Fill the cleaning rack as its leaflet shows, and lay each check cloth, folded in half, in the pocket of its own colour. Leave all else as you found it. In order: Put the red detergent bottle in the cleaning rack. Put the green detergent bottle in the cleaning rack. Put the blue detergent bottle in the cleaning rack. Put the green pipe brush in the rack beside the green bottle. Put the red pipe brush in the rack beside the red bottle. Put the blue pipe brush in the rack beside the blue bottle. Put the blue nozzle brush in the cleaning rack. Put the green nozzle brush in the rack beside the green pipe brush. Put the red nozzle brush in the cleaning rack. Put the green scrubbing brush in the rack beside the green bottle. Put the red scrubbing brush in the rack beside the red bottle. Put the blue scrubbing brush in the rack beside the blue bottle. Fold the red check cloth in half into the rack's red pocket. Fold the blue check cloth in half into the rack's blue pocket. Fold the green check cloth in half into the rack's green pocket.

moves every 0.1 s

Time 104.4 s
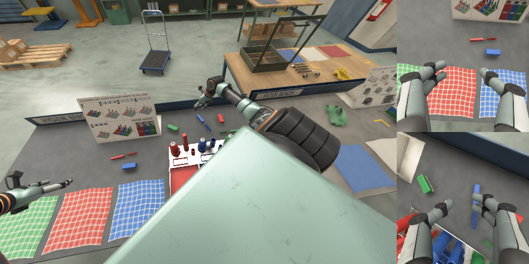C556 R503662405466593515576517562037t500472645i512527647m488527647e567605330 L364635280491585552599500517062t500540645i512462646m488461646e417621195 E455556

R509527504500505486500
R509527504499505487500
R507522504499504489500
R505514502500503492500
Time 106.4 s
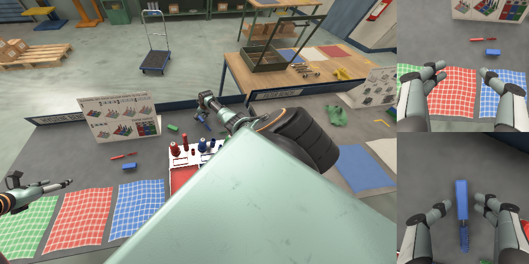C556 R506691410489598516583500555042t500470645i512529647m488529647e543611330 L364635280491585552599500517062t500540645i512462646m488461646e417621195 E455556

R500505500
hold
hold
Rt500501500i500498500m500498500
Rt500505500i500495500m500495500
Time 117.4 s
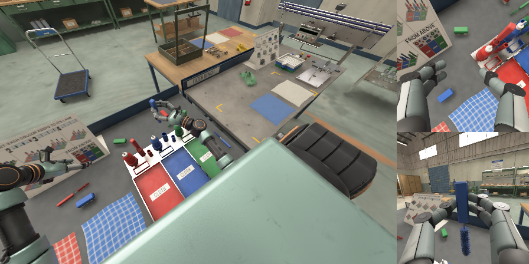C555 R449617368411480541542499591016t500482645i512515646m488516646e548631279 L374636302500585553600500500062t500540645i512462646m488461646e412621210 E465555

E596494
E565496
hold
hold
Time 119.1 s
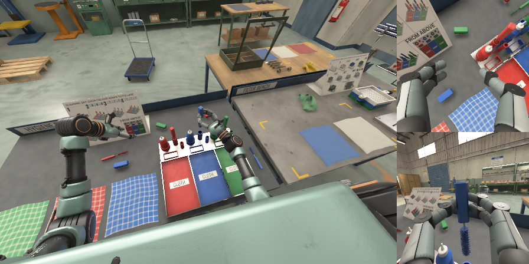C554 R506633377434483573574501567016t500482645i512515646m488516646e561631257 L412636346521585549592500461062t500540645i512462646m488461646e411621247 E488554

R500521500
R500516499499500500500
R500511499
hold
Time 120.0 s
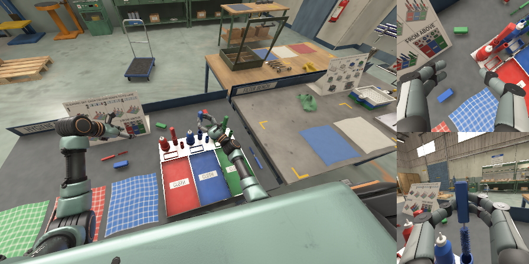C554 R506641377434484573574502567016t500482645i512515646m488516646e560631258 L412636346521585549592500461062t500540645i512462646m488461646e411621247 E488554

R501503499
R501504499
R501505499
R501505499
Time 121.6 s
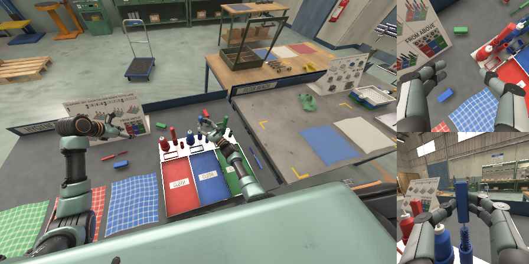C554 R506651377434484573574502567016t500482645i512515646m488516646e559631261 L412636346521585549592500461062t500540645i512462646m488461646e411621247 E488554

R501504499
R501505499
R501505499
R500505499
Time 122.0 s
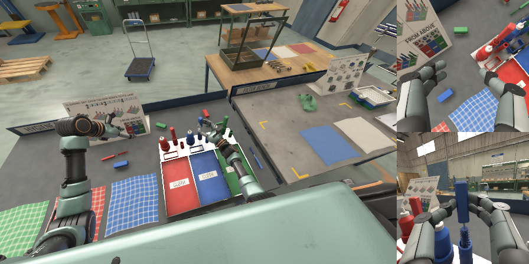C554 R506654377434484573574502567016t500482645i512515646m488516646e559630263 L412636346521585549592500461062t500540645i512462646m488461646e411621247 E488554

R500504499
R500504499
R501505499
R501505499
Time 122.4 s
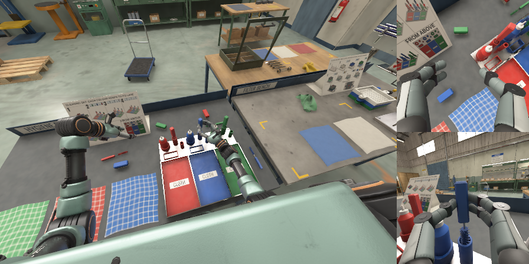C554 R506656377434484574574502567016t500482645i512515646m488516646e558630264 L412636346521585549592500461062t500540645i512462646m488461646e411621247 E488554

R501505499
R500504499
R500505499
R500505499
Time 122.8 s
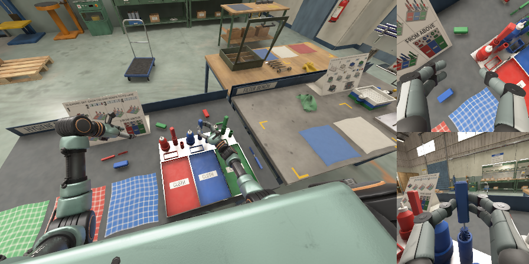C554 R506658377434484573574502567016t500482645i512515646m488516646e558630265 L412636346521585549592500461062t500540645i512462646m488461646e411621247 E488554

R501504499
R501504499
R501505499
R500505499
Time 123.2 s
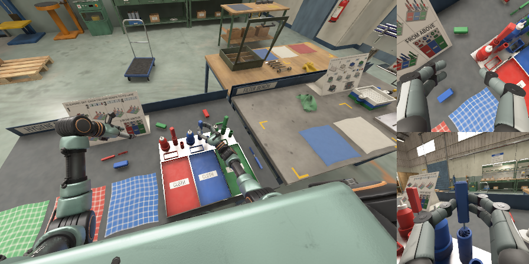C554 R506661377434484573574502567016t500482645i512515646m488516646e558630267 L412636346521585549592500461062t500540645i512462646m488461646e411621247 E488554

R500505499
R500504499
R501504499
R501503499
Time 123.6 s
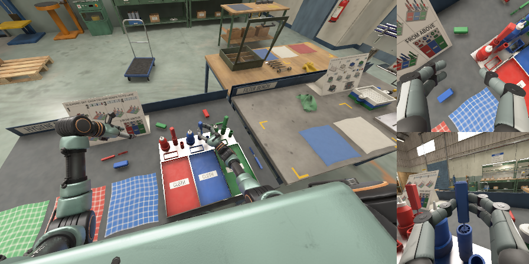C554 R506663377434484573574502567016t500482645i512515646m488516646e557629268 L412636346521585549592500461062t500540645i512462646m488461646e411621247 E488554

R501503499
R501499499500500500500
hold
hold
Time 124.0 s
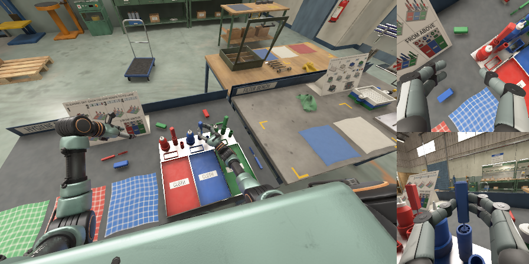C554 R506663377434483573574502567016t500482645i512515646m488516646e557629269 L412636346521585549592500461062t500540645i512462646m488461646e411621247 E488554

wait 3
Rt500514494i500487495m500490497
Rt500507498i500494498m500496499
R500499499t500499500i500501500m500501500
Rt500498500i500502500m500502500
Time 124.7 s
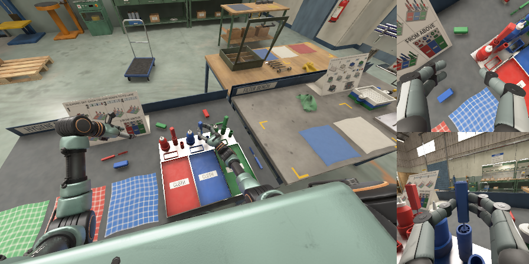C554 R506663377434483573574502567019t500481645i512517647m488517647e557629269 L412636346521585549592500461062t500540645i512462646m488461646e411621247 E488554

Rt500497500i500503500m500503500
Rt500497500i500503500m500504500
Rt500493500i500508500m500507500
Rt500495500
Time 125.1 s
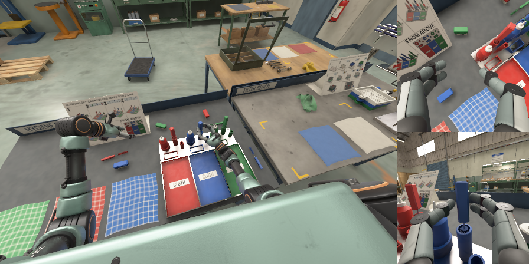C554 R506663377434483573574502567030t500475646i512522647m488523647e557629269 L412636346521585549592500461062t500540645i512462646m488461646e411621247 E488554

hold
Rt500499500m500502500
hold
Rm500501500
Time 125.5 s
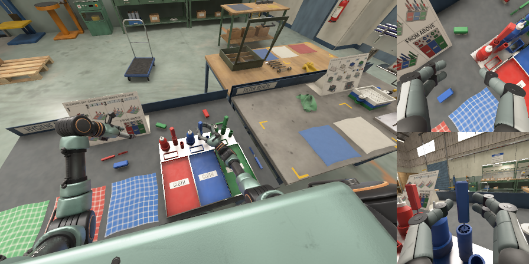C554 R506663377434483573574502567035t500473646i512526647m488525647e557629269 L412636346521585549592500461062t500540645i512462646m488461646e411621247 E488554

hold
hold
hold
hold
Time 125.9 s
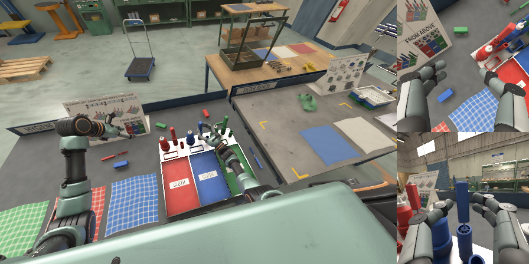C554 R506663377434483573574502567035t500473646i512526647m488526647e557629269 L412636346521585549592500461062t500540645i512462646m488461646e411621247 E488554

R508497492
R516495484500500499500
R524493478502498495500
R529491477505496492500
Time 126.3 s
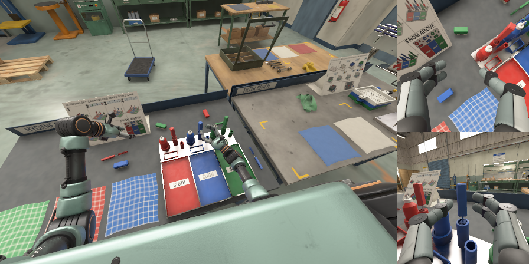C554 R513661371432486572573497568035t500473646i512526647m488526647e563631261 L412636346521585549592500461062t500540645i512462646m488461646e411621247 E488554

R528491482508495489500
R525492488509494487500
R522493494509493486500
R521494494510492486500
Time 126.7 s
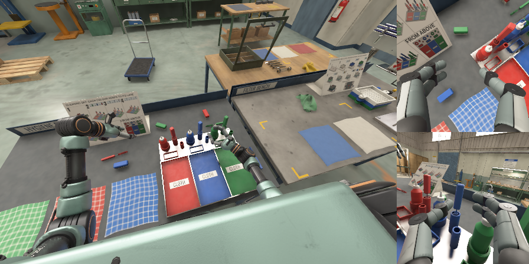C554 R523659366423491564563474573035t500473646i512526647m488526647e575630257 L412636346521585549592500461062t500540645i512462646m488461646e410621247 E488554

R521494493510492486500
R521493493509493485500
R522492493509493485500
R521493493509492486500
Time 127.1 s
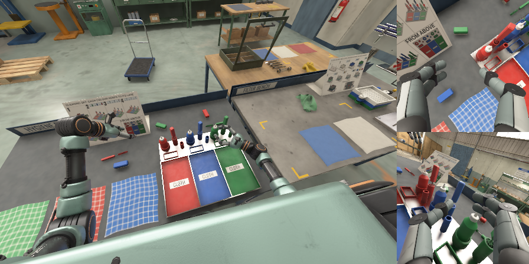C554 R532656363416501554547452574035t500473646i512526647m488526647e586626258 L412636346521585549592500461062t500540645i512462646m488461646e410621247 E488554

R521494493509491486500
R521493493508491485500
R521493493508491485500
R521493493508491486500
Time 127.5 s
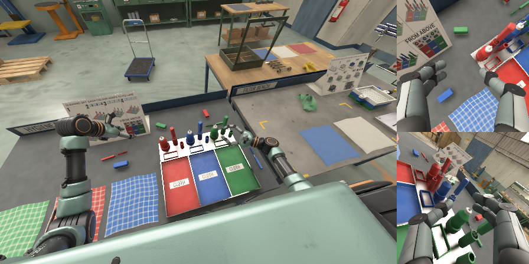C554 R541654360411514543525435572035t500473646i512526647m488526647e597621259 L412636346521585549592500461062t500540645i512462646m488461646e410621247 E488554

R521495493508491486500
R521496491508491486500
R521499490508491486500
R521502490507490485500
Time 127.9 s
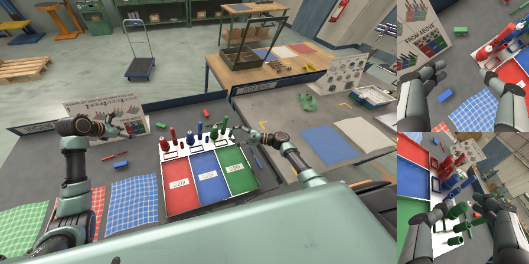C554 R550654357410528534501424565035t500473646i512526647m488526647e606615260 L412636346521585549592500461062t500540645i512462646m488461646e410621247 E488554

R520504490507490485500
R521504489507490485500
R521505488506490486500
R521504489506490486500
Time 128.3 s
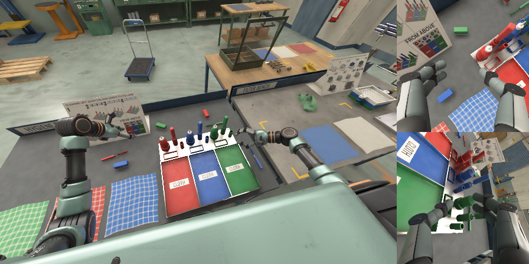C554 R559657352414545524474421556035t500473646i512526647m488526647e613609261 L412636346521585549592500461062t500540645i512462646m488461646e410621247 E488554

R521504489506490486500
R521505489506489485500
R520505488506489485500
R520504489505490486500
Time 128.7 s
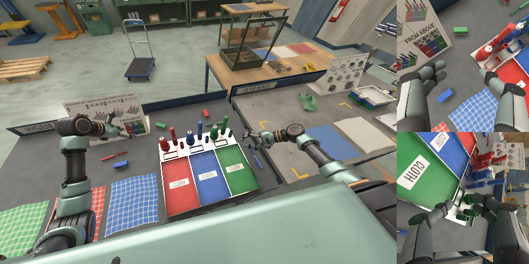C554 R568660347422561516450425543035t500473646i512526647m488526647e618604261 L412636346520585549592500461062t500540645i512462646m488461646e410621247 E488554

R521504488505489485500
R520504488505489485500
R520505488505489485500
R519505489505489486500
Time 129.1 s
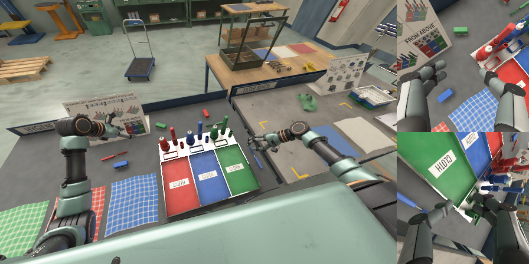C554 R578663343435576509429436528035t500473646i512526647m488526647e623597261 L412636346520585549592500461062t500540645i512462646m488461646e410621247 E488554

R517506489504489486500
R515507489504489485500
R513509490504489485500
R512510490504489485500
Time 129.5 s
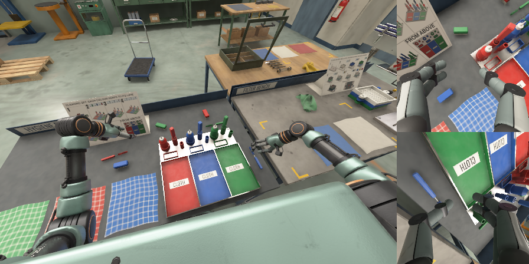C554 R584667339452587505413451512035t500473646i512526647m488526647e625594260 L412636346520585549592500461062t500540645i512462646m488461646e410621247 E488554

R511510490503489484500
R510510490503489484500
R510511490503489485500
R510511490503489485500
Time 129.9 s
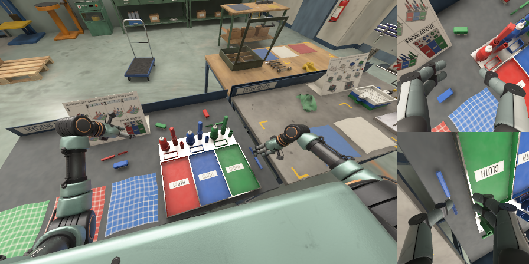C554 R590672335472596503404472495035t500473646i512526647m488526647e625596259 L412636346520585549592500461062t500540645i512462646m488461646e410621247 E488554

R510511490503489484500
R510511490502490484500
R509510491502491486500
R507508492502492489500
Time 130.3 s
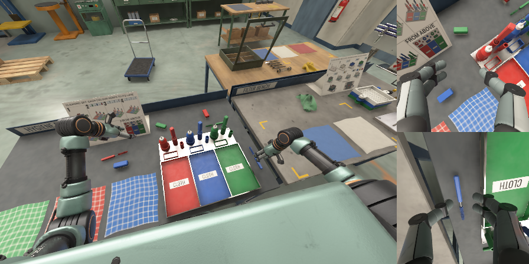C554 R594677332492600504402493480035t500473646i512526647m488526647e622600256 L412636346520585549592500461062t500540645i512462646m488461646e410621247 E488554

R505505494501494492500
R504503495501496494500
hold
hold
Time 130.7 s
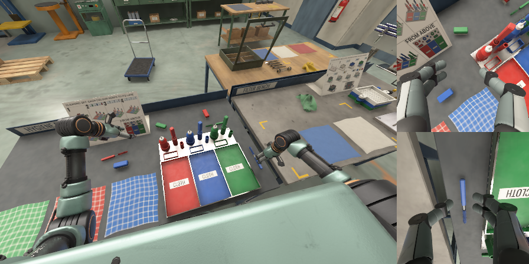C554 R596678330499600505403500475035t500473646i512526647m488526647e620602254 L412636346520585549592500461062t500540645i512462646m488461646e410621247 E488554

hold
hold
hold
R499499499
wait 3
R499503499
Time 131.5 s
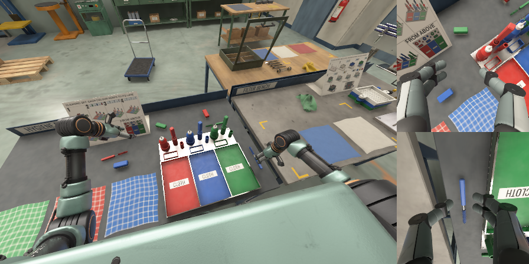C554 R596679331499600505403500475035t500473646i512526647m488526647e620603254 L412636346520585549592500461062t500540645i512462646m488461646e410621247 E488554

R499508500
R499512501
R499515502500500501500
R499517501
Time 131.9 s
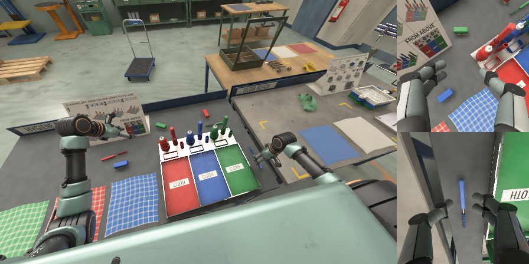C554 R595685331498600504403499475035t500473646i512526647m488526647e616607254 L412636346520585549592500461062t500540645i512462646m488461646e410621247 E488554

R499517501500500501500
R499517502
R499516502
R499512501500500500500
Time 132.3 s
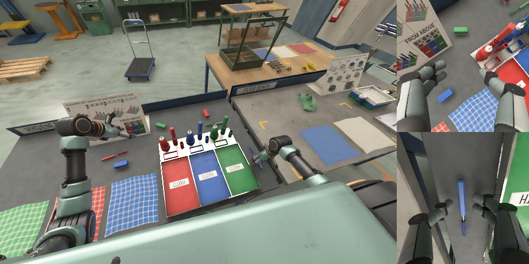C554 R595692333497600504403498475035t500473646i512526647m488526647e610613254 L412636346520585549592500461062t500540645i512462646m488461646e410621247 E488554

R499507500
R500503500
hold
R500499499
hold
Rt500504500i500495500m500496500
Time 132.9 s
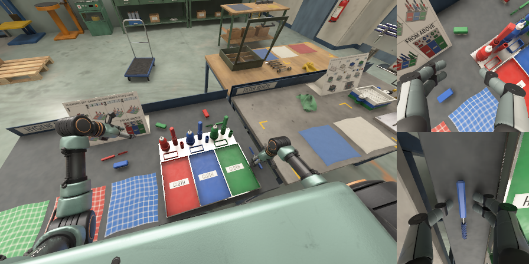C554 R595694333497600504403498475035t500473646i512526647m488526647e608614254 L412636346520585549592500461062t500540645i512462646m488461646e410621247 E488554

Rt500505500m500495500
Rt500505500i500495500m500495500
Rt500505500i500495500m500495500
Rt500505500i500495500m500495500
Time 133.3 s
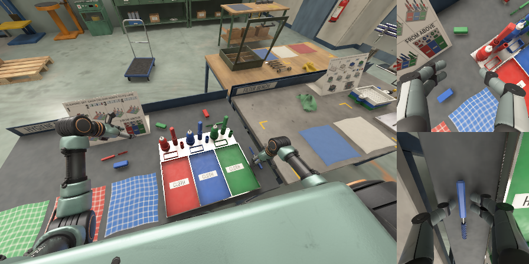C554 R595694333497600504403498475024t500479645i512520647m488521647e608614254 L412636346520585549592500461062t500540645i512462646m488461646e410621247 E488554

Rt500505500i500495500m500495500
Rt500505500i500495500m500495500
Rt500505500i500495500m500495500
Rt500505500i500495500m500495500
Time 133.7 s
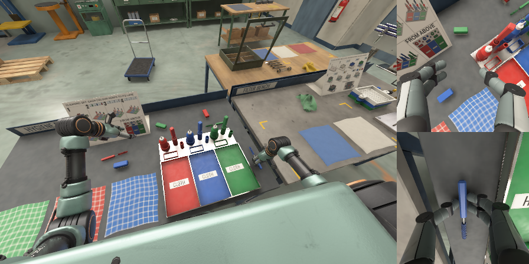C554 R595694333497600504403498475013t500485646i512515647m488515647e608614254 L412636346520585549592500461062t500540645i512462646m488461646e410621247 E488554

Rt500501500i500499500m500495500
Rt500502499i500498499m500498499
Rt500506497i500495498m500496498
Rt500510496i500492497m500494497
